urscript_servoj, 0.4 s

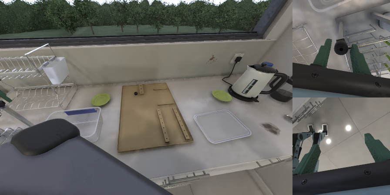R joints 119 79 -67 123 107 -112 37, 354 -382 1107, 0 0 -100, 20 -98 0, 90. L joints 94 131 -63 109 106 -97 -105, 151 642 1088, 0 0 -100, -100 -5 0, 38. Torso joints 435. Base. Head 26 43. Camera 172 37 1351, 65 33 -68, 45 -90 0
servoj([2.0749, 1.3719, -1.1744, 2.1524, 1.8759, -1.9624, 0.6423]) # right
rq_move(48) # right
servoj([1.6445, 2.2912, -1.0976, 1.9006, 1.8538, -1.6974, -1.8392]) # left
rq_move(167) # left
set_torso([0.435])
set_base([0.000, 0.000, 0.0000])
set_head([0.4619, 0.7516])

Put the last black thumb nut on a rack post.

servoj([1.6281, 2.2846, -1.0496, 1.8783, 1.8710, -1.7314, -1.8409]) # left
set_base([0.000, 0.000, -0.0002])
